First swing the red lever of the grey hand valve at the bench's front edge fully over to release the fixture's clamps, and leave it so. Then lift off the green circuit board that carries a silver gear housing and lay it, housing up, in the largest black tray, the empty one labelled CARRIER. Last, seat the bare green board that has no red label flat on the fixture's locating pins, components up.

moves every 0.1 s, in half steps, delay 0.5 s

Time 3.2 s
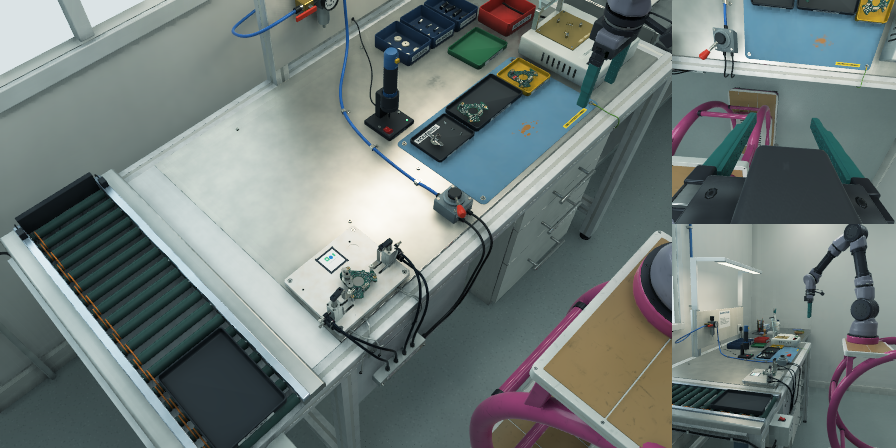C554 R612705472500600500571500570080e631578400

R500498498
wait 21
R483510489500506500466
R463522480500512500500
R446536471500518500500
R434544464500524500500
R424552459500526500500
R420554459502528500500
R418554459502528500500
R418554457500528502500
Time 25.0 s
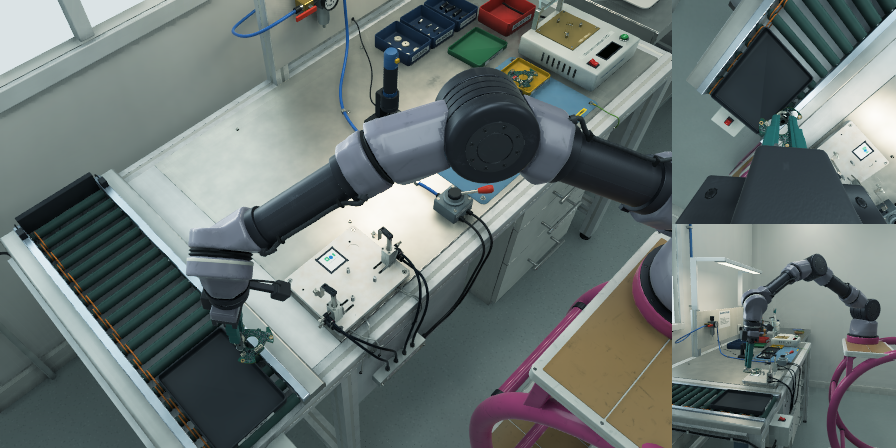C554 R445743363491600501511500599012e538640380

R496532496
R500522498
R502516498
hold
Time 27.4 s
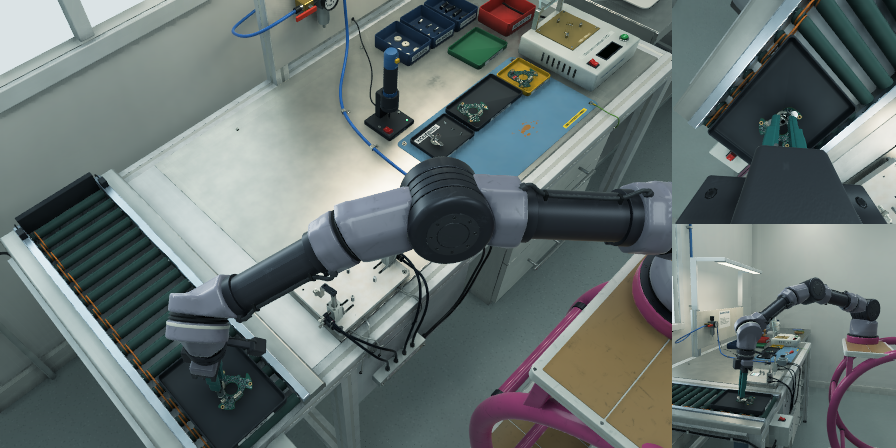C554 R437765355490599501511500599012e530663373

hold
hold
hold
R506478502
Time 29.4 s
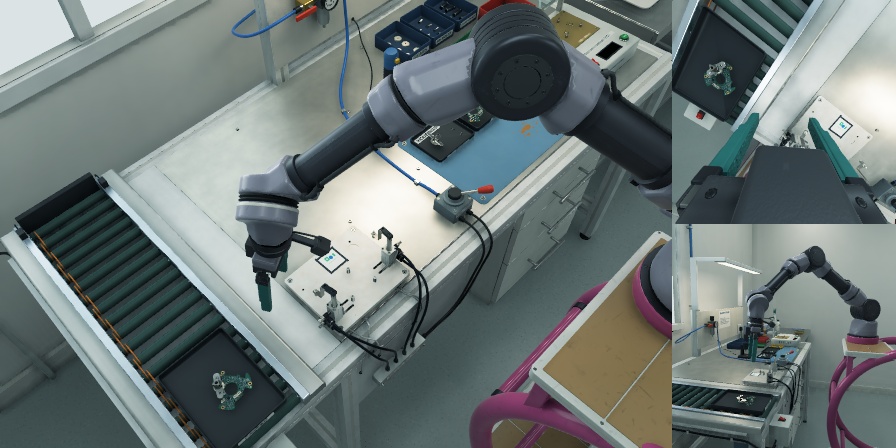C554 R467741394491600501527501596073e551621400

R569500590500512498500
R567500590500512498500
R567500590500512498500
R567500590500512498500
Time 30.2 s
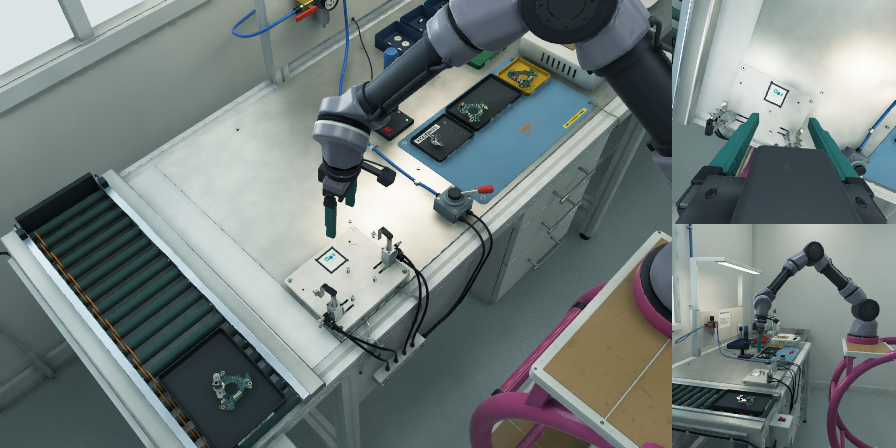C554 R495742433494600501544502590073e568611420

R567500590500512498500
R567500590500512498500
R567500588500512498500
R569500590500512498500e543508547
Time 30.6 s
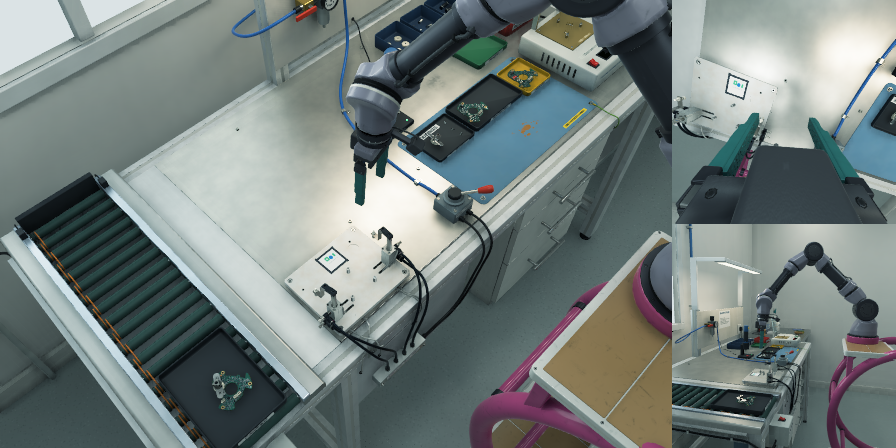C554 R511743454496600501553502585073e577610429

R567500590500512498500
R567500590500512498500
R567502588500512500500
R567502588500512500500
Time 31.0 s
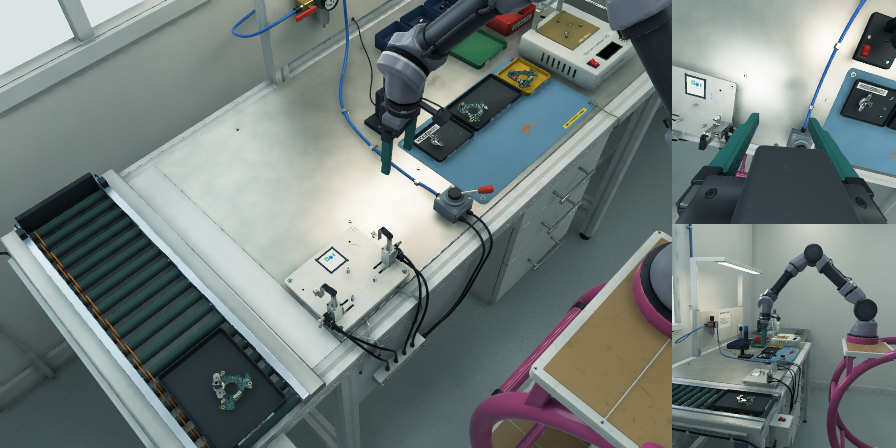C554 R524743471497600500559502581073e585610437

R567500588500512498500
R565500590500512498500
R567502590500512498500
R567510588500512498500
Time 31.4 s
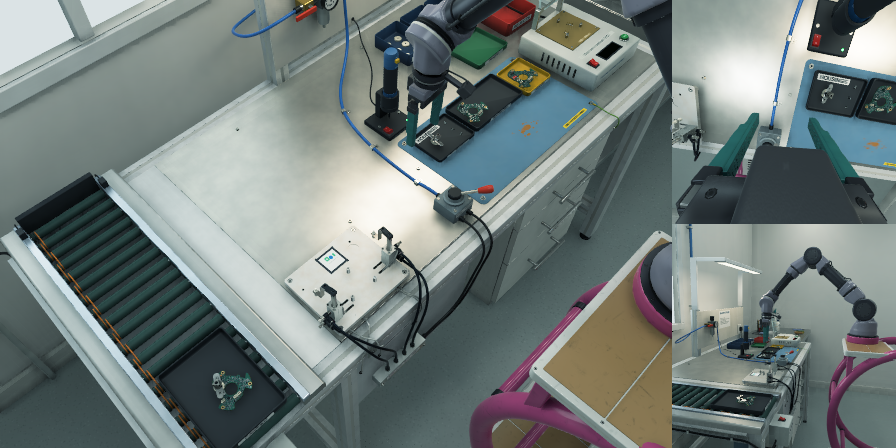C554 R538744491498600500566501575073e594612447

R565520586500510498500
R561536582500508498500
R558550576502508500500
R548560565502506500500
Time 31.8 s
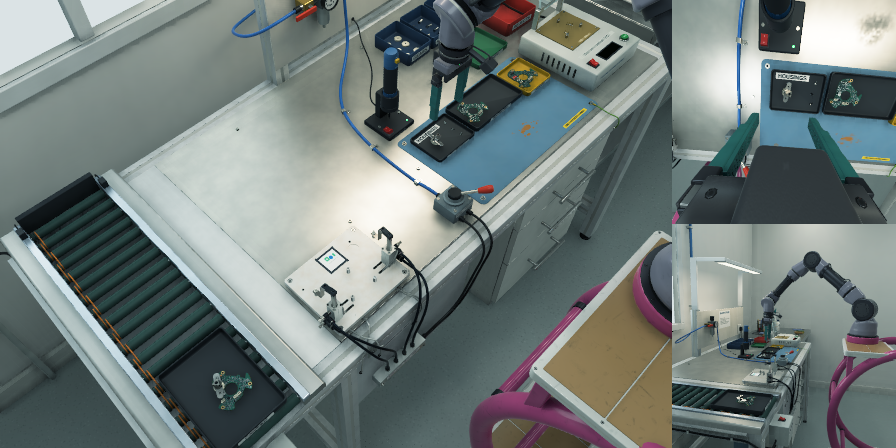C554 R552745510499600500573501569073e601617455

R539564552
R526554536
R517536521
R509518511
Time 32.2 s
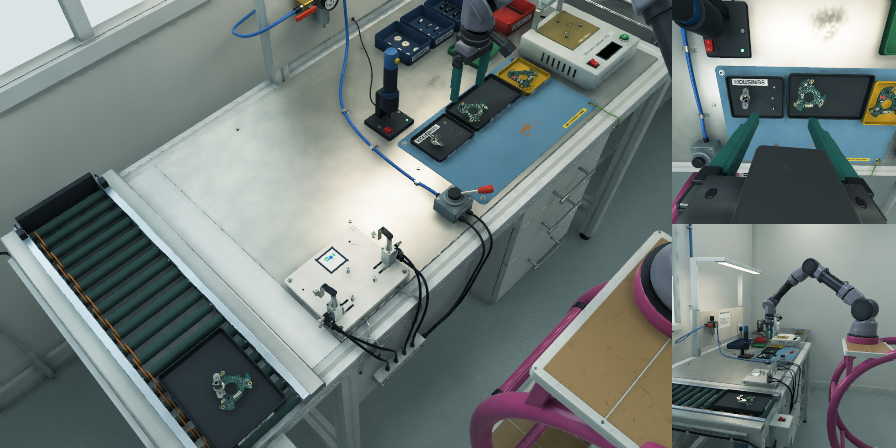C554 R566753528500600499577501564073e606627465

R506508504
R502500500
hold
hold
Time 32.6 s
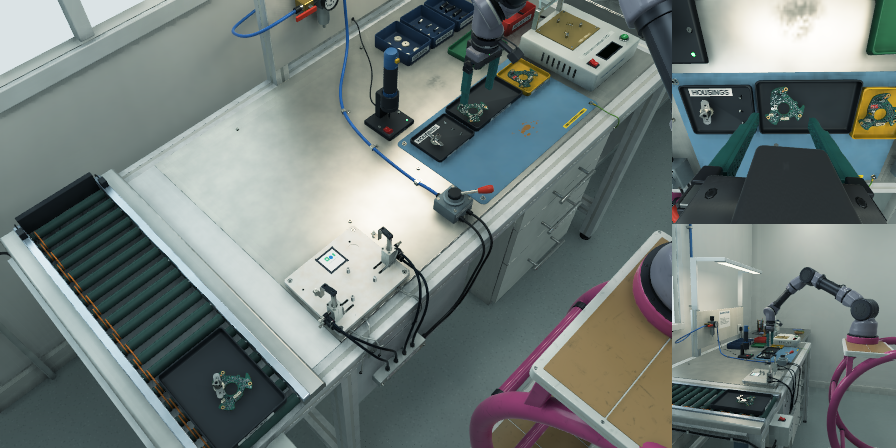C554 R572764537500600500578500563073e608638472

hold
hold
R498496496
R496496494
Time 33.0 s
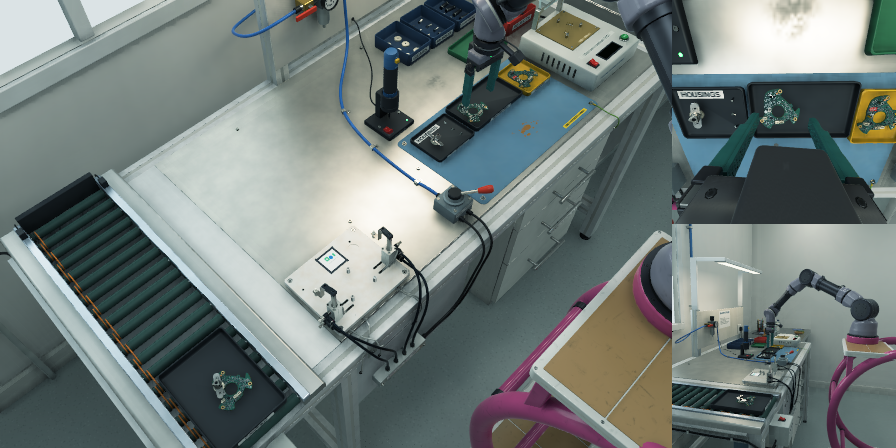C554 R573766538500600500578500563073e608639473

hold
hold
hold
hold
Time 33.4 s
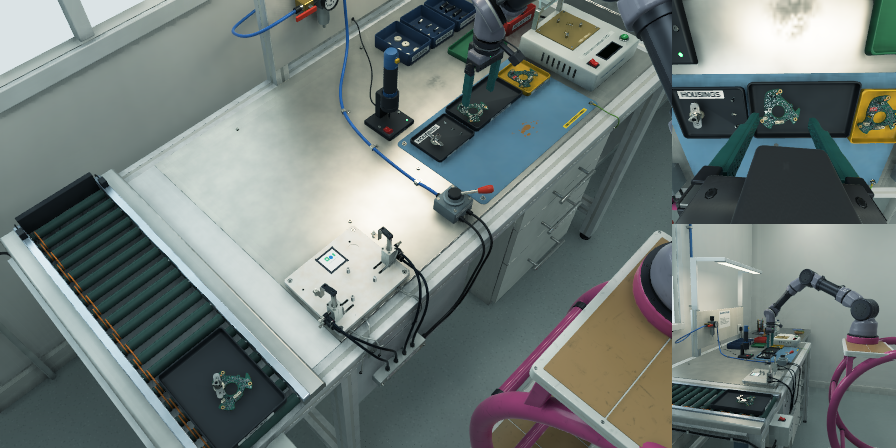C554 R573766538500600500578500563073e608639473

hold
hold
hold
hold
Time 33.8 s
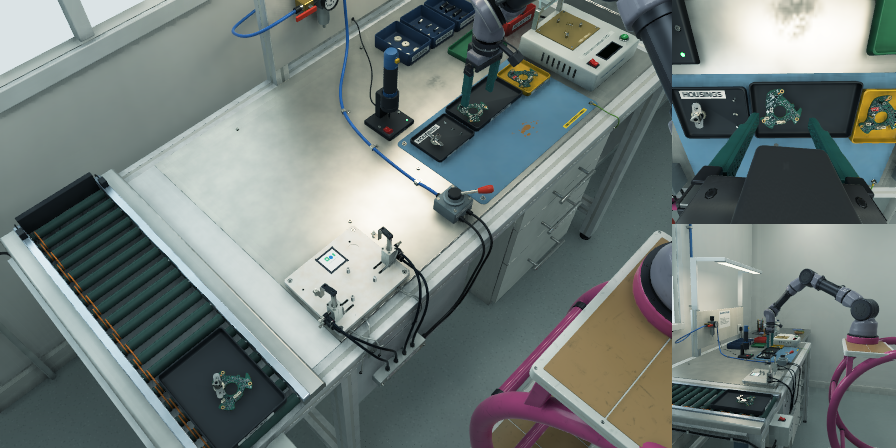C554 R572766537500600500578500563073e608639472

hold
hold
R498514500
R496532502500498500500
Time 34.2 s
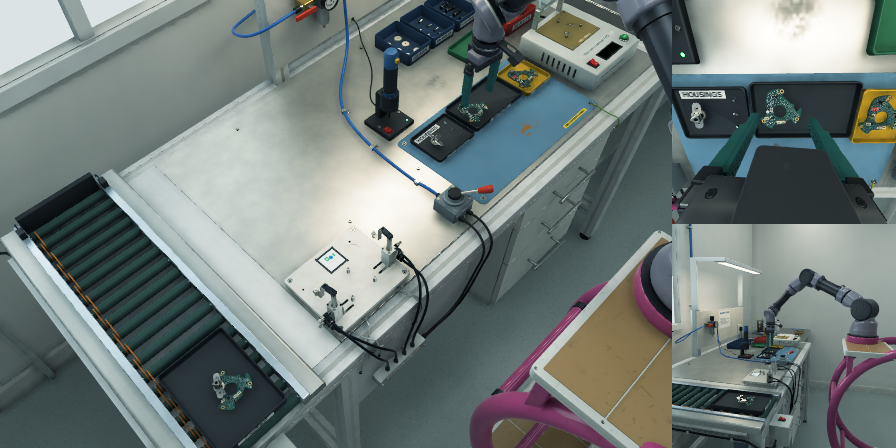C554 R572766537500600500578500563073e608639472

R496536500
R498528500
R500520498
R500516498
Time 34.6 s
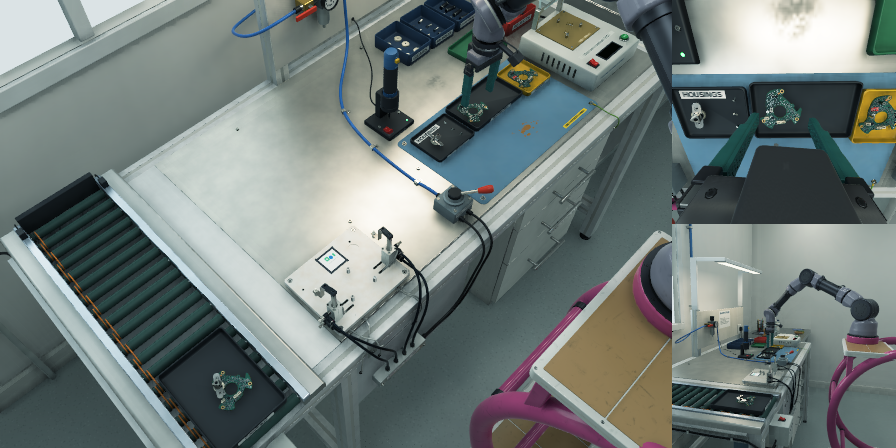C554 R572767538500600500578500563073e608639473

R500510498
R500506498
R500502498
hold
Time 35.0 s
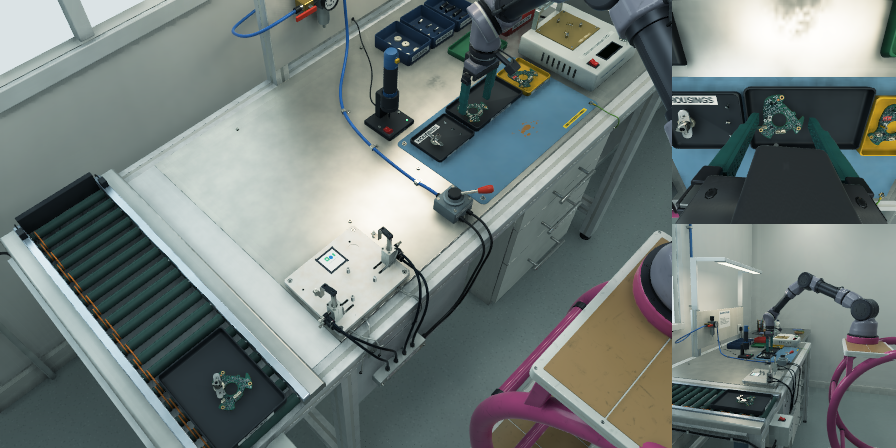C554 R572774538500600500577500564073e607645475

R500498496500498500482
hold
R500498498500500500500
hold
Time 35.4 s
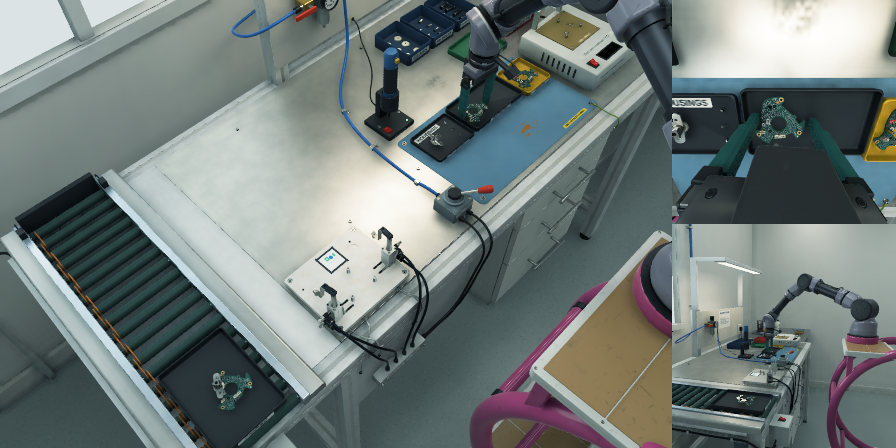C554 R572776538500600500577500564072e606646475

hold
hold
R500496496
R500484496
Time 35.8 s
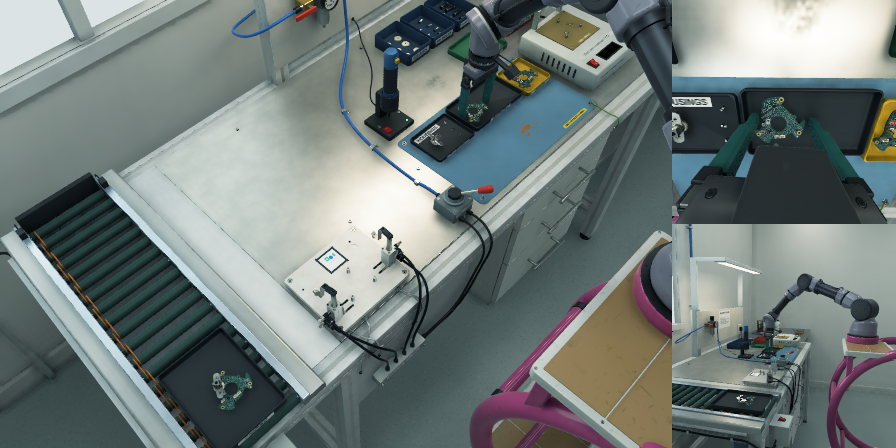C554 R572776538500600500577500564064e606646475

R500472498
R498464498
R498460498e510478493
R500472498
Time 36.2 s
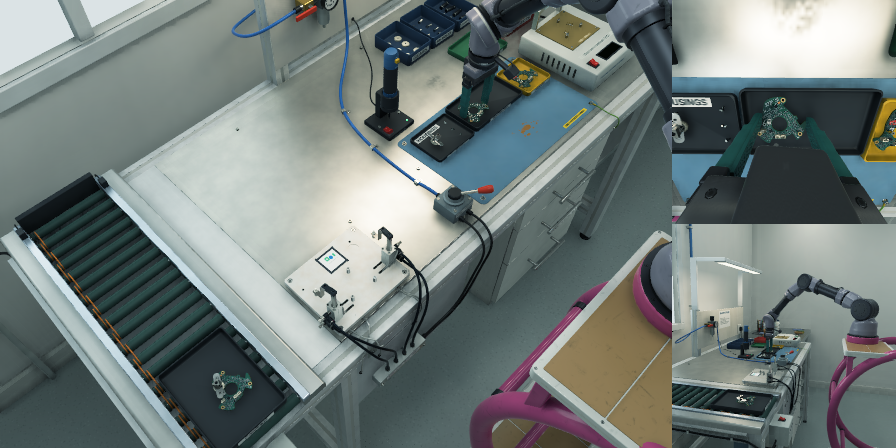C554 R572776538500600500577500564064e606646475

R502488498500500500490
hold
hold
hold
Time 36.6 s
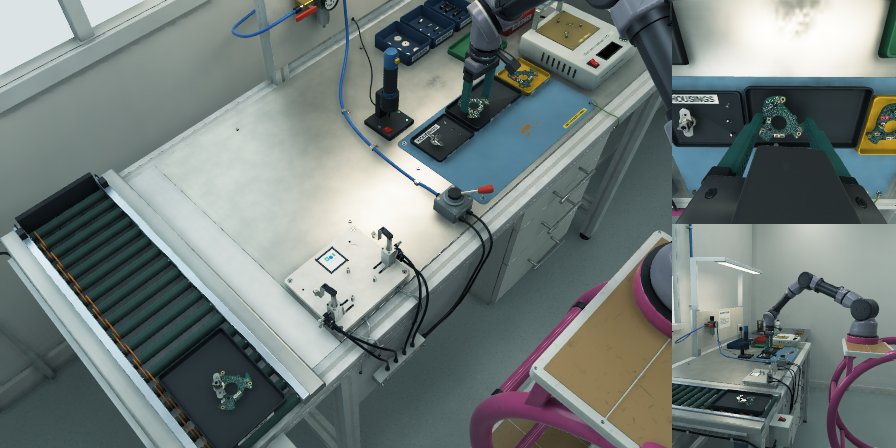C554 R571770538500600500577500564061e608642474

hold
hold
R495476488
R487452475
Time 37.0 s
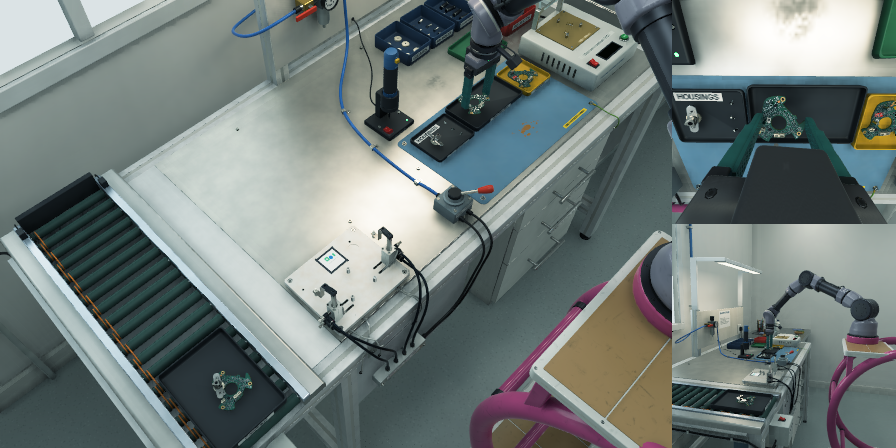C554 R572769538500600500577500564061e608641474

R478428461
R473418448
R466420434498502502500
R459432421
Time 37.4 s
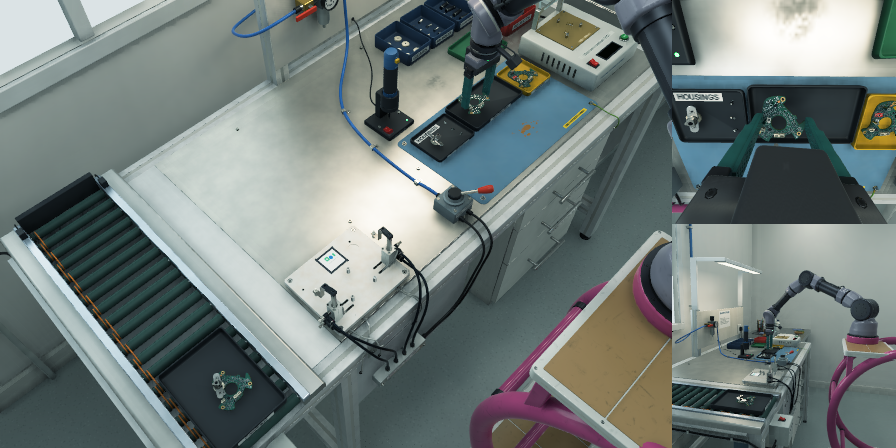C554 R571767537500600500577500564061e608640473

R453450411498500502500
R450464403
R446480399498500502500
R446488399498500502500
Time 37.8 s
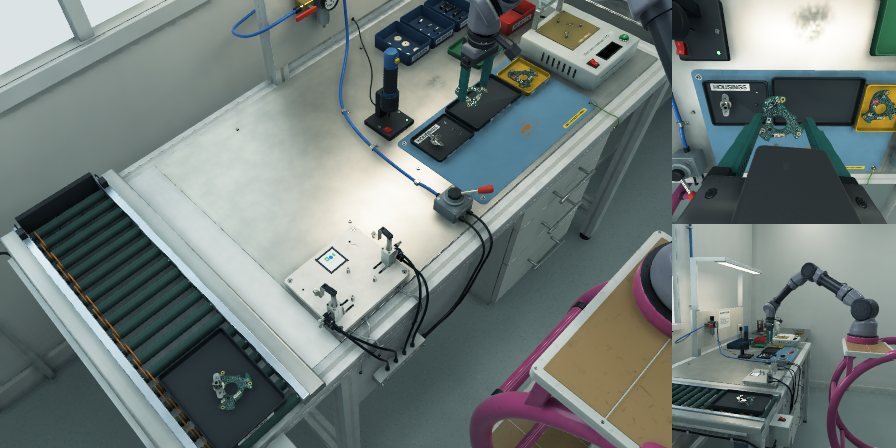C554 R566752527499600500577501564061e607626464

R446494401498500502500
R446494399498500502500
R446492399498500502500
R446492399
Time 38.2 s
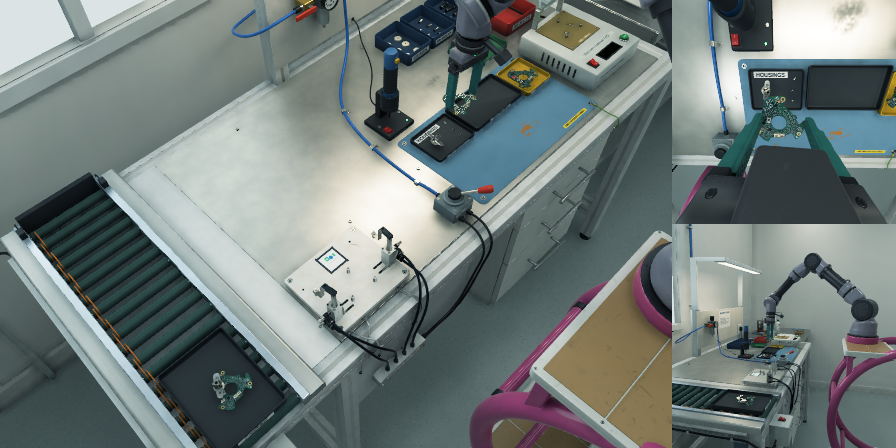C554 R553744505498600499577503564061e602614454

R446494399498502502500
R446494399e474484460
R446494399498500504500
R446494399
